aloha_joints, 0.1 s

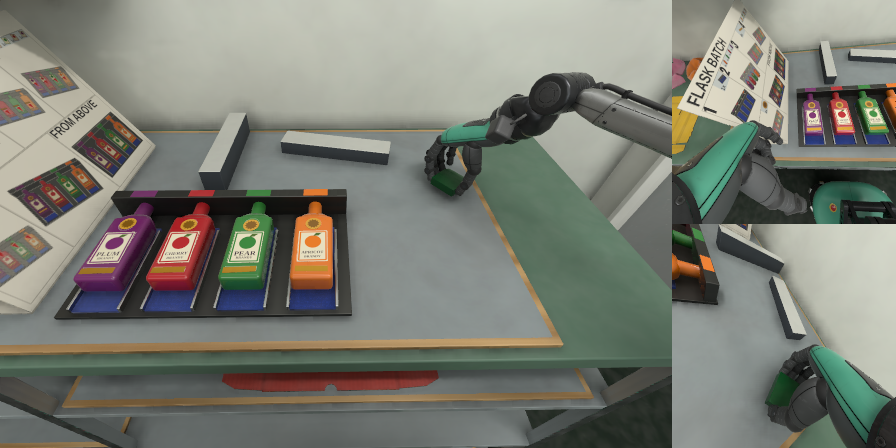R joints 89 52 -80 81 92 -54 -13, 632 -220 36, 0 2 -100, 78 63 2, 44, tips 15 17 124, 21 76 125, 4 76 126, -13 76 122, -28 73 110. L joints 89 121 -54 127 -63 83 -136, 307 386 213, -15 -47 -87, -88 -35 33, 59, tips 15 3 125, 15 -96 126, 6 -44 74, -10 -40 66, -21 -39 59. Torso joints 213. Base. Head -1 35. Camera 158 -2 394, 71 -2 -70, -2 -100 0
[1.558, 2.120, -0.936, 2.215, -1.107, 1.443, -2.380, 0.61, 0.015, 0.003, 0.125, 0.015, -0.096, 0.126, 0.006, -0.044, 0.074, -0.010, -0.040, 0.066, -0.021, -0.039, 0.059, 1.552, 0.907, -1.393, 1.418, 1.606, -0.940, -0.225, 0.46, 0.015, 0.017, 0.124, 0.021, 0.076, 0.125, 0.004, 0.076, 0.126, -0.013, 0.076, 0.122, -0.028, 0.073, 0.110, 0.213, 0.000, 0.000, 0.000, -0.020, 0.619]

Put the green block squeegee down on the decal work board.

[1.558, 2.120, -0.937, 2.215, -1.107, 1.443, -2.381, 0.61, 0.015, 0.003, 0.125, 0.015, -0.097, 0.126, 0.006, -0.044, 0.074, -0.010, -0.040, 0.066, -0.021, -0.039, 0.059, 1.540, 0.912, -1.394, 1.429, 1.597, -0.921, -0.223, 0.30, 0.017, 0.047, 0.116, 0.021, 0.058, 0.122, 0.004, 0.068, 0.124, -0.012, 0.071, 0.121, -0.027, 0.072, 0.109, 0.213, 0.000, 0.000, 0.000, -0.019, 0.618]
